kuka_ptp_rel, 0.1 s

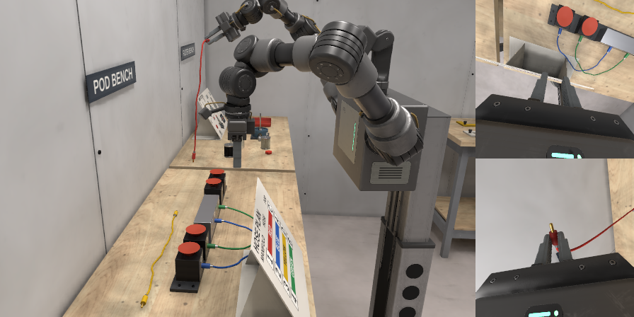R joints 154 42 -116 82 -76 0 51, 619 -432 650, 83 -18 -53, -50 18 -85, 13. L joints 141 31 -128 100 -76 40 -32, 507 295 375, 0 0 -100, -2 -100 0, 28. Torso joints 830. Base. Camera 518 1307 733, -1 -94 -33, -100 1 0

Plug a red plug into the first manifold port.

R: GRIP(0.3)
